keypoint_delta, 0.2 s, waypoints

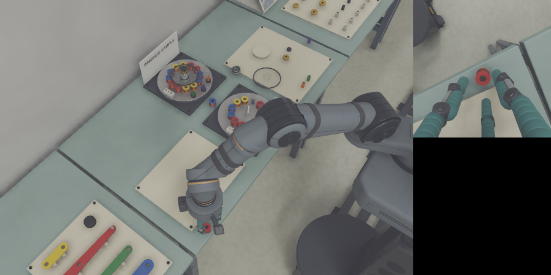R -24 1125 422, 0 100 1, -38 1 -92, 46. Base. Camera 2035, -2 84 55, 100 2 0

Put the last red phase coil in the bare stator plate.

R500507498499500500499500500 B500500500
